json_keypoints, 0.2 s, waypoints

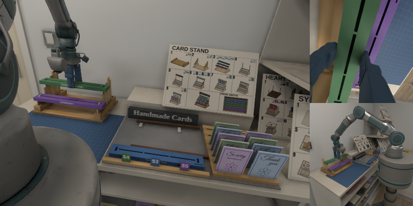R 652 -22 141, -8 3 -100, -92 37 8, 51. Base. Camera -216 -193 478, 86 -25 -45, -24 -97 8
{"arm": {"points": [661.5, -25.4, 260.9, 685.2, -35.3, 138.4, 619.3, -8.9, 144.2]}, "base": [0.0, 0.0, 0.000]}

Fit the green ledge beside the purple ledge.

{"arm": {"points": [661.6, -25.2, 257.5, 680.4, -33.1, 135.5, 624.6, -10.7, 140.3]}, "base": [0.0, -0.1, 0.000]}
